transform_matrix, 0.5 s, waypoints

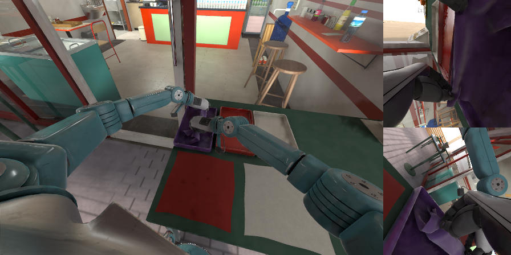R 539 223 65, 36 31 -88, -5 95 31, 0, tips 16 45 122, 18 57 125, 5 55 123. L 702 273 65, 68 19 -71, -28 96 0, 0, tips 15 -47 124, 20 -61 125, 4 -55 126. Base. Head 28 46. Camera 142 38 535, 61 33 -72, 47 -88 0
right matrix: -0.934 -0.047 0.356 0.539 0.069 0.949 0.307 0.223 -0.352 0.311 -0.883 0.065; gripper: 0.000; thumb: 0.016 0.045 0.122; index: 0.018 0.057 0.125; middle: 0.005 0.055 0.123
left matrix: -0.680 -0.275 0.680 0.702 -0.196 0.961 0.193 0.273 -0.707 -0.002 -0.707 0.065; gripper: 0.000; thumb: 0.015 -0.047 0.124; index: 0.020 -0.061 0.125; middle: 0.004 -0.055 0.126
base: 0.000 0.000 0.000
head: 0.489 0.804

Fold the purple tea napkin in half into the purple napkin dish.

right matrix: -0.890 -0.151 0.430 0.545 -0.005 0.947 0.322 0.204 -0.455 0.285 -0.844 0.046; thumb: 0.019 0.069 0.109; index: 0.020 0.037 0.116; middle: 0.004 0.049 0.120
left matrix: -0.678 -0.275 0.682 0.709 -0.195 0.961 0.194 0.253 -0.709 -0.002 -0.706 0.044; thumb: 0.019 -0.079 0.108; index: 0.020 -0.042 0.117; middle: 0.005 -0.044 0.120
